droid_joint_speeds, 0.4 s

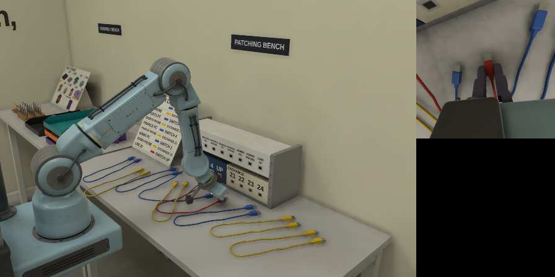R joints 12 52 6 118 12 -27 -3, 603 -67 777, 56 -6 -83, -9 -100 0, 14. Torso joints 514. Base. Camera -250 -969 1446, 62 71 -33, 75 -66 0

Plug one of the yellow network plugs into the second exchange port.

[-0.25, -0.34, -0.28, 0.13, 0.39, 0.23, 0.08, 0.89, -0.001, 0.000, 0.000, 0.000]
